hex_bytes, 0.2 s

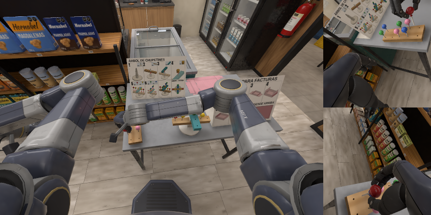R -179 531 275, -1 100 0, -83 -1 56, 21, tips 15 28 124, 24 64 125, 7 63 125, -10 40 63, -21 39 57. L -437 496 226, 0 100 -1, -55 -1 -83, 96, tips 15 12 123, 21 -106 124, 4 -106 125, -13 -107 122, -28 -104 102. Base. Head 0 52. Camera 1517, 0 79 61, 100 0 0

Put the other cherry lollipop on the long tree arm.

8047F77F2800800800EEF800800800800800800800800800800800800800800800800800800800800800000800800800800800800800800800800800800800800800800800800800800
